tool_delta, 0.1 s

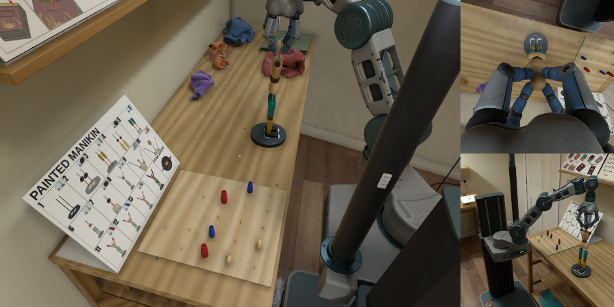R 153 390 915, -3 100 -3, -75 -4 -66, 26, tips 0 -20 156, 22 0 157, 0 25 157, -22 0 157. Base. Camera 758, 0 68 73, 100 0 0

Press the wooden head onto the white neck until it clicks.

R499502502500500500485t500506498i489501495m500489496r509501497 B500500500
